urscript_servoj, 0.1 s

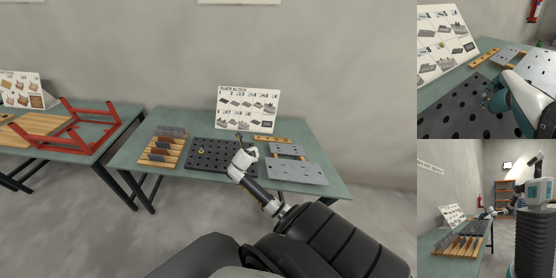R joints -8 32 106 -19 -79 131, 409 -507 41, 63 -17 -76, -26 -97 0, 3, tips 15 36 124, 15 61 125, 7 45 63, -10 43 56, -22 42 50. Torso joints 373. Base. Head -32 42. Camera 72 -49 636, 62 -39 -68, -53 -85 1
servoj([-0.1480, 0.5594, 1.8506, -0.3376, -1.3774, 2.2843])
rq_move(248)
set_thumb([0.015, 0.036, 0.124])
set_index([0.015, 0.061, 0.125])
set_middle([0.007, 0.045, 0.063])
set_ring([-0.010, 0.043, 0.056])
set_little([-0.022, 0.042, 0.050])
set_torso([0.373])
set_base([0.000, 0.000, 0.0000])
set_head([-0.5583, 0.7320])

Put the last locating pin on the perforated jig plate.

servoj([-0.1498, 0.5497, 1.8375, -0.3482, -1.3628, 2.2883])
rq_move(255)
set_thumb([0.018, 0.047, 0.120])
set_index([0.017, 0.050, 0.122])
set_little([-0.021, 0.042, 0.050])
set_base([0.000, 0.000, 0.0003])
